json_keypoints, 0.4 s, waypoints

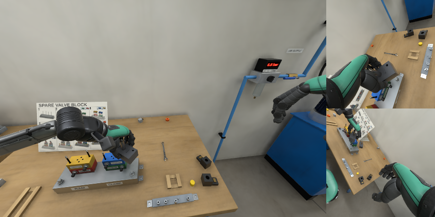R 270 -331 445, -1 0 -100, 87 50 -1, 62, tips 15 8 124, 21 85 125, 4 85 125, -13 85 122, -28 88 109. L 420 101 237, 0 0 -100, -78 62 0, 40, tips 16 -20 124, 21 -75 125, 3 -75 125, -13 -74 122, -27 -73 109. Base. Camera 115 -10 601, 85 -10 -52, -11 -99 1
{"right": {"points": [270.9, -331.1, 564.8, 234.5, -351.2, 445.0, 305.2, -310.3, 444.5], "thumb": [14.8, 8.3, 124.5], "index": [21.4, 85.0, 125.4], "middle": [4.0, 85.1, 125.2], "ring": [-12.5, 85.4, 121.7], "little": [-27.9, 87.7, 109.4]}, "left": {"points": [420.8, 101.6, 356.8, 396.9, 120.1, 236.9, 443.8, 82.6, 236.8], "thumb": [16.0, -19.9, 124.4], "index": [20.7, -74.9, 125.3], "middle": [3.4, -74.9, 125.1], "ring": [-12.8, -74.5, 121.8], "little": [-27.3, -73.5, 109.2]}, "base": [0.0, 0.0, 0.000]}

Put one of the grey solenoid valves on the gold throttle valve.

{"right": {"points": [269.9, -331.0, 564.9, 233.3, -351.3, 445.2, 304.4, -310.2, 444.6], "thumb": [14.7, 8.4, 124.5], "index": [21.4, 85.3, 125.4], "middle": [4.0, 85.3, 125.2], "ring": [-12.5, 85.6, 121.7]}, "left": {"points": [430.5, 209.7, 383.7, 408.4, 217.2, 263.8, 451.1, 201.9, 263.5], "thumb": [15.2, -53.9, 113.4], "index": [20.4, -56.2, 120.5], "middle": [4.3, -65.2, 122.7], "ring": [-11.9, -69.9, 121.0], "little": [-26.8, -72.0, 109.1]}, "base": [-0.1, 0.0, -0.001]}
